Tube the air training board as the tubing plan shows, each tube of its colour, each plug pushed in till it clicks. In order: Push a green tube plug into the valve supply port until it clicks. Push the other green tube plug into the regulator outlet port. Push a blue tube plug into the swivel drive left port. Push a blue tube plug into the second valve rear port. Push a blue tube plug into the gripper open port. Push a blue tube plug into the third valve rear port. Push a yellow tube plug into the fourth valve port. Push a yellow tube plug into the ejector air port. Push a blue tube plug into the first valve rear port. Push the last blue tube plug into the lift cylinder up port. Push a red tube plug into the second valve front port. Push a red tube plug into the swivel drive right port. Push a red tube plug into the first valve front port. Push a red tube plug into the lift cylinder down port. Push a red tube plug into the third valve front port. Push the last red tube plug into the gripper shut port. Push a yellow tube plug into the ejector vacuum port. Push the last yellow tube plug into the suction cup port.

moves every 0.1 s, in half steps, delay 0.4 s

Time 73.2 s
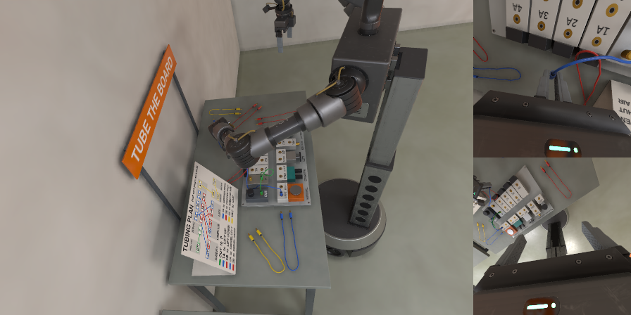C550 R518673543500600500543500590110e550603596 L445774484508593536512535407012e468691405

L543518490503434427500
L499556494501446456500
L473580500499462484500
L473584500499478502500
L487576498
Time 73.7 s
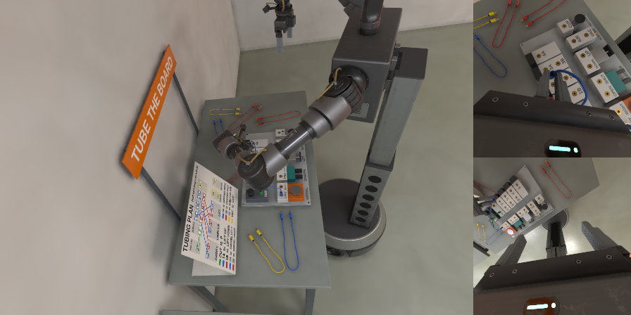C550 R518672543500600500543500590110e550603596 L465763482532572562579515441012e476695390

L498558499499496504500
L502544501
L500524500
hold
hold
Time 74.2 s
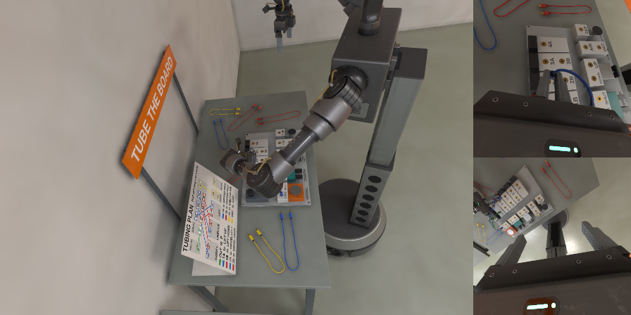C550 R518673543500600500543500590110e550603596 L463779481526566571594499466012e482705389

hold
hold
hold
hold
L502500501
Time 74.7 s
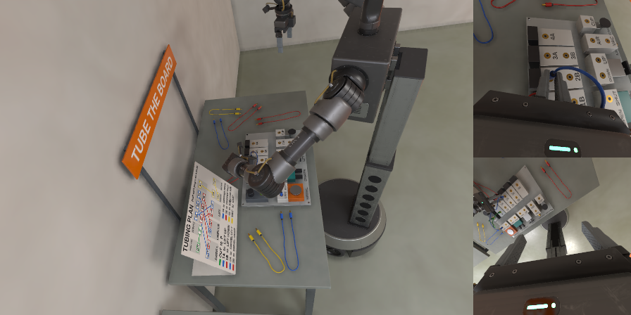C550 R518673543500600500543500590110e550603596 L463785481524566571594500467012e483708391

L500500503
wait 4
L500504500497500500500
L499510502496500502500
L500514503496500502500
L500514503
L502512501
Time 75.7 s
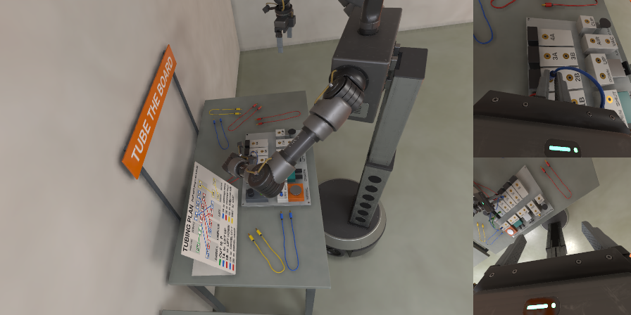C550 R518673543500600500543500590110e550603596 L463785481524566571594500467012e482708391

L500510500
L500512500
L500514500
L500516500
L499518502
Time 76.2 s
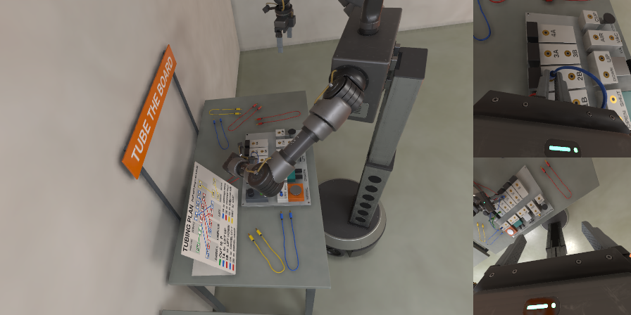C550 R518672543500600500543500590110e550603596 L463788481524568569594500467012e482709392

L500522500
L502524501
L500524500
L497502500500500500500
L500502500497500500500
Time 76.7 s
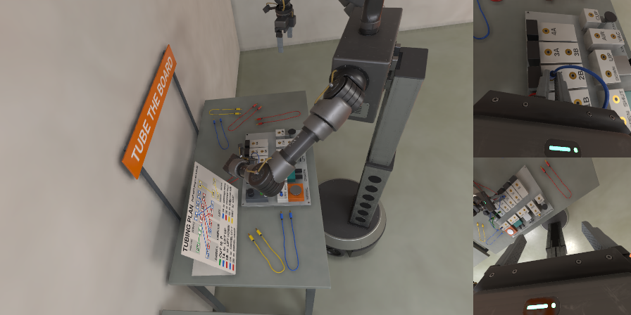C550 R518672543500600500543500590110e550603596 L463790481524567570594501467012e482710393

hold
hold
hold
hold
L500506500
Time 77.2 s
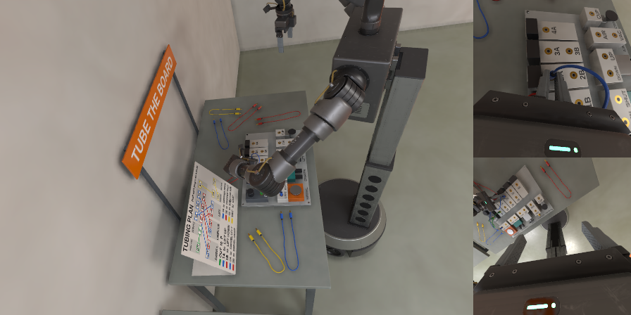C550 R518673543500600500543500590110e550603596 L463791482524568570594501467012e483711393

L500510500498500499500
L500514500
L500518500
hold
hold
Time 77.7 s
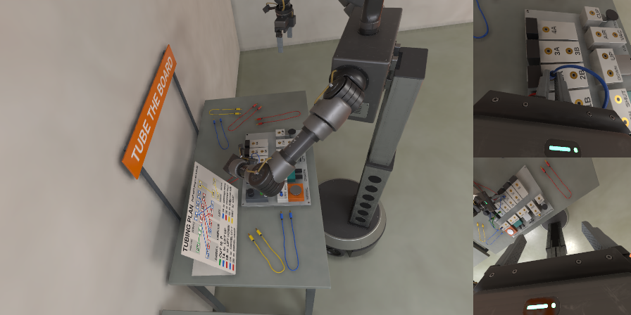C550 R518672543500600500543500590110e550603596 L463791482524568570594501467012e482711393

hold
L500516500497498500524
L500512500
hold
hold
L492504504
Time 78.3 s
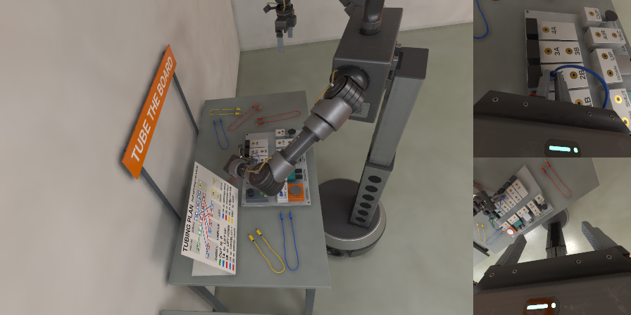C550 R519672543500600500543500590110e550603596 L463791482524567570594501467012e482711394

L482500504
L478488496
L473470482
L468436463500498503500
L463404442501498506500
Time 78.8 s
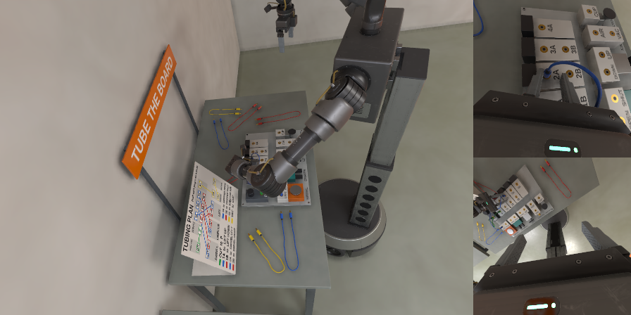C550 R519672543500600500543500590110e550603596 L465791481525568569594500467033e483711393

L479388429501502508500
L491386423505510516500
L514404415513532540500
L537424408520552563500
L558448406524566578500
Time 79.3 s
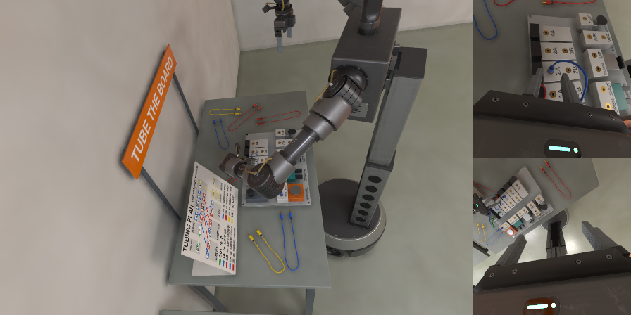C550 R518673543500600500543500590110e550603596 L460779474525568569594500466036e482704387

L564460408525570584500
L567468411524572588500
L565474414523570590500
L567486415520570590500
L567502418518570589500
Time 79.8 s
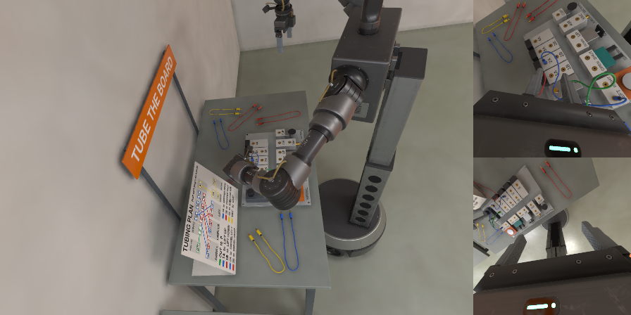C550 R518673543500600500543500590110e550603596 L468758449518568571559551437036e497681361

L566522419515570589500
L565538421514570591500
L563550420512570594500
L561556419509568594500
L561560419507566593500
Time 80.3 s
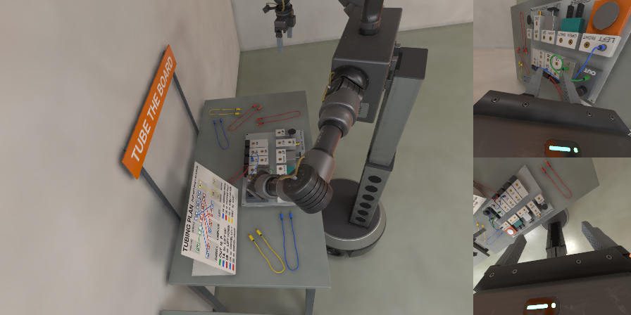C550 R518672543500600500543500590110e550603596 L483756430511566574476574437036e511664351

L559568422505564589500
L547584440503550570500
L530598463501534546500
L514596485502516521500
L502584497
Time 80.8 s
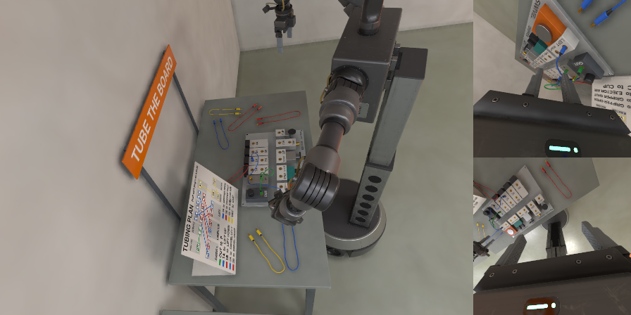C550 R518672543500600500543500590110e550603596 L499770408502564576403521485036e515661349

L499566502
L500546503
L502524501
hold
L500502500
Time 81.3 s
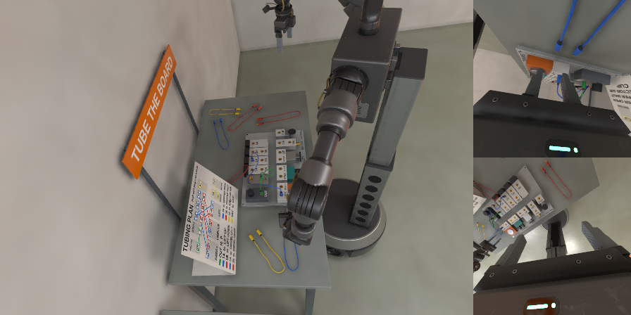C550 R518673543500600500543500590110e550603596 L503790403501563578400500501036e512678352

hold
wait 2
L498518499499500502493e490518510
L497536500e492536514
L494544501500498500500e492544517
L498538499e502538511
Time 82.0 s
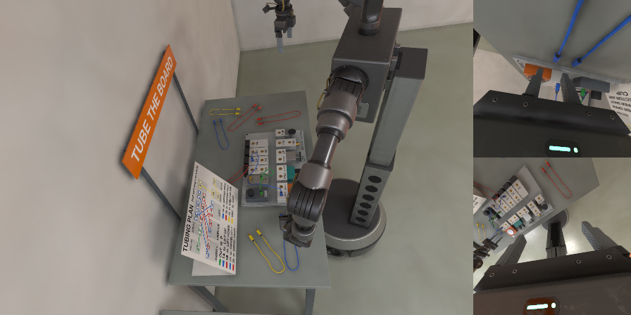C550 R518673543500600500543500590110e550603596 L503795403500564577400500500036e511684353

L498522499
hold
hold
hold
hold
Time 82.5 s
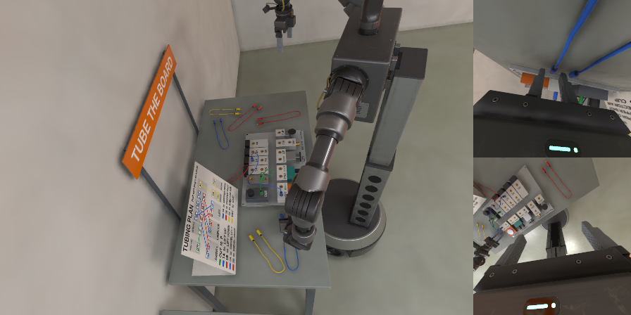C550 R518673543500600500543500590110e550603596 L502803403500564577400500499029e510692356

L499500502500500500471
hold
L500500500
hold
hold
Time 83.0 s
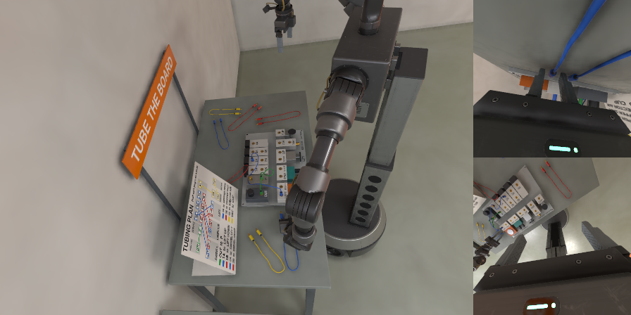C550 R518673543500600500543500590110e550603596 L502803403500564577400500499029e510692356

hold
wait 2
L500478500
L502452501
L501422498
L503402502498500499500
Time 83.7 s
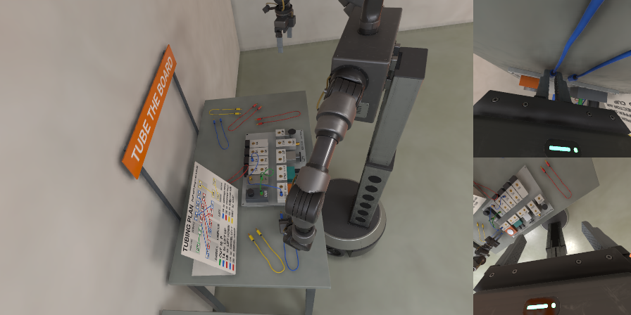C550 R518673543500600500543500590110e550603596 L502803403500564577400500499012e510692356

L499382512491500496500
L496380525481498488500
L494410548464496481500
L496452565450496473500
L493480575442496471500
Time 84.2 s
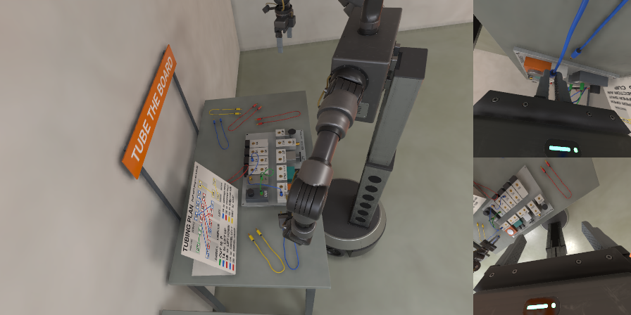C550 R518673543500600500543500590110e550603596 L502784404500566575400501499012e512672351

L491490571438494473500
L490496570435492476500
L489498564437492480500e393630572
L488498556445492486500e383622595
L487496548453494492500e385590606
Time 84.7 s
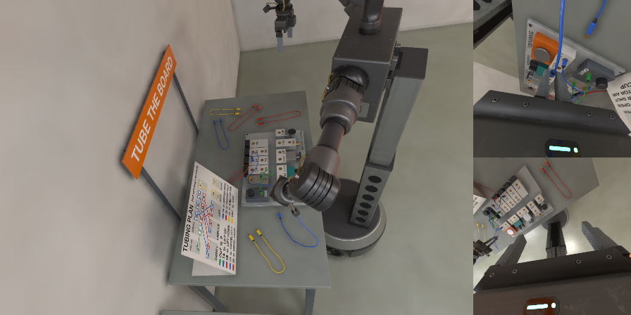C550 R518672543500600500543500590110e550603596 L501771419513589544402519490011e512663351

L492498544460494493500e392556614
L495498546460494493500e381520635
L495498549456492492500e372484664
L490498553450492493500e374466693
L489496557445492493500e394460718
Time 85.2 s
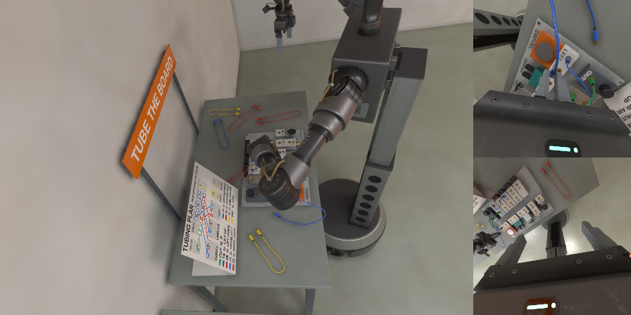C550 R518673543500600500543500590110e550603596 L499770431521598504406521475011e488687371

L489496564438492496500e420462743
L491508566437492497500e454478744
L492532557446494499500e489504717
L496554539462496501500e510520666
L498566519482498501500e517524608
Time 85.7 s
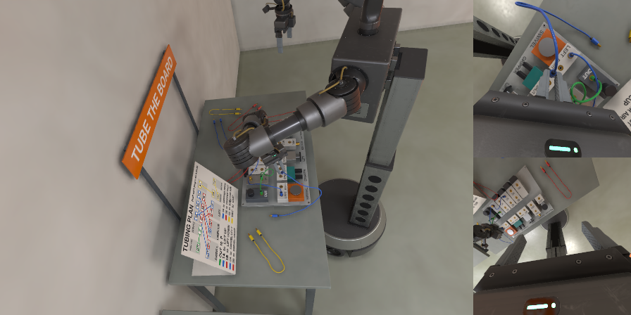C550 R518673543500600500543500590110e550603596 L498770443527592470408515463011e465682406

L499562504e513522555
L500552497e510522527
L500534497502500501500e506518512
L500516500e503512502
hold
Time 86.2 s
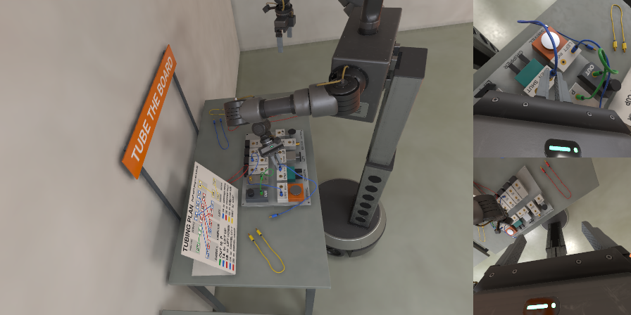C550 R518672543500600500543500590110e550603596 L496781453529576442410501456011e463683455

hold
hold
hold
L498500499
L498502499
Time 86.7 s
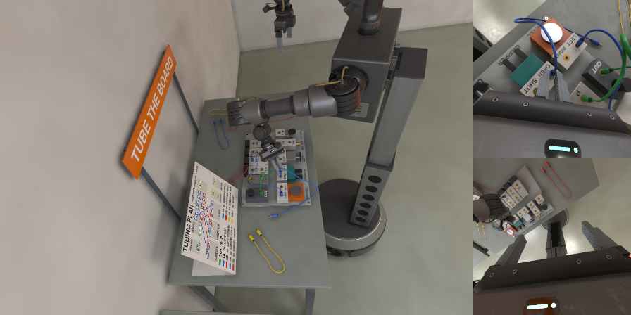C550 R518673543500600500543500590110e550603596 L496786453528577442410500456011e464686457

L498504499
L500508500
L500510500
L500512500
L500512500
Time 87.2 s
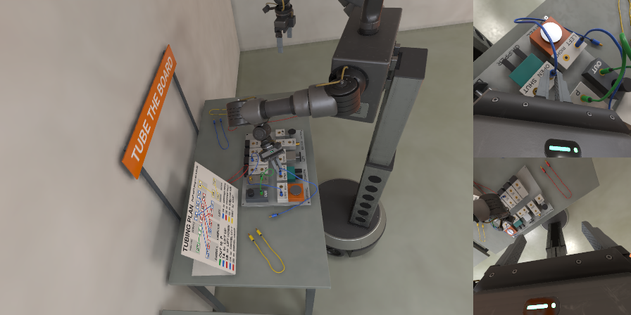C550 R518673543500600500543500590110e550603596 L496786452528577442410500456011e464686457

L499512502
L499514502
L499516502
L499516502
L498518499
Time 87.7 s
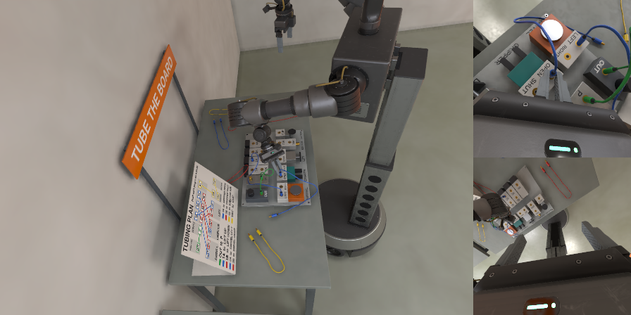C550 R518672543500600500543500590110e550603596 L496789452529576442410500456011e464688457

L498518499
L498518499
L498500499500500500500
L498500499503500500500
hold
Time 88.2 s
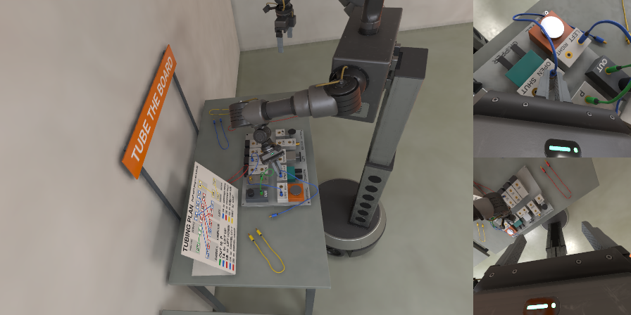C550 R518672543500600500543500590110e550603596 L496791452529576441410500456011e465690458

hold
hold
hold
L497502500499500502524
L497502500502500501500
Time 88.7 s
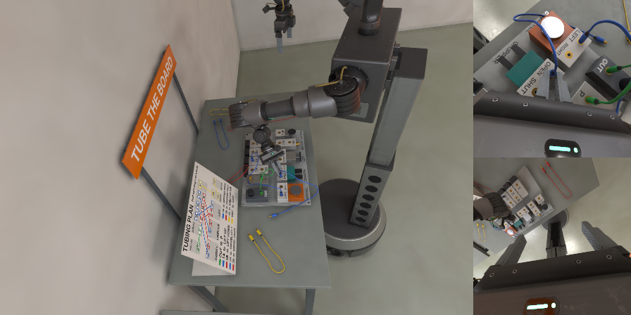C550 R518673543500600500543500590110e550603596 L496791452529576442410501456011e465690458

hold
L500500500
hold
hold
hold
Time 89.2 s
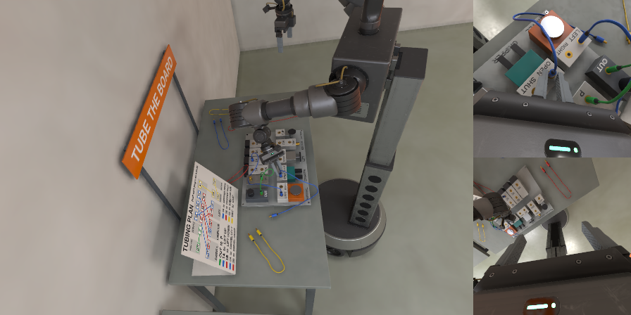C550 R518672543500600500543500590110e550603596 L496791452529576442410501456024e465690458

L499488504501498498500
L493470512505494496500
L488452519515484494500
L486442525524474488500
L486436525532466484500
